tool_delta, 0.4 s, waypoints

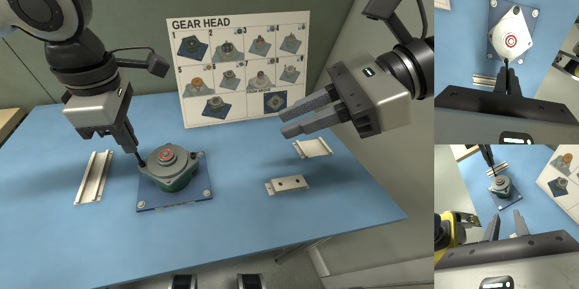R 115 186 212, -76 64 11, 15 0 99, 30. L -161 242 216, 0 100 0, 14 0 -99, 5. Base. Camera 392, 0 75 66, 100 0 0

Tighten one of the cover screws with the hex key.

R500500500500500500500 L501500500500500401495 B500500500
